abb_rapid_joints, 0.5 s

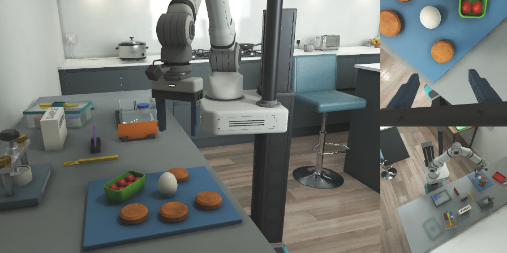R joints -69 35 91 0 54 9, 269 544 139, 0 0 -100, 87 -50 0, 75. Torso joints 552. Base. Camera 291 1267 383, -7 -95 -32, -100 7 -2
MoveAbsJ [-69.0,35.0,91.0,-0.2,53.8,9.3], vmax, fine, tool0;
g_MoveTo 75.5;
Set_torso [552.4];
Set_base [0.0,0.0,0.0];

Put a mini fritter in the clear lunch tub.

MoveAbsJ [-68.7,41.7,89.5,0.4,49.2,16.2], vmax, fine, tool0;
g_MoveTo 72.5;
Set_base [0.1,0.0,0.0];
